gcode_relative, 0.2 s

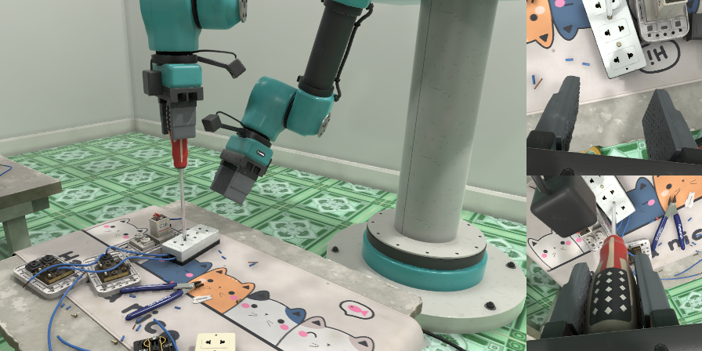R 720 -104 513, 0 0 -100, 19 98 0, 35. L 623 -101 380, 55 -4 -83, -23 -97 -10, 56. Camera 1073 484 660, -64 -70 -32, -74 67 1

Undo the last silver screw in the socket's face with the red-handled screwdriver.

T1 G91 G1 X0.3 Y-0.1 Z0.0 A-0.2 B0.0 C20.6 S0.1
T2 G91 G1 X0.0 Y-0.1 Z0.0
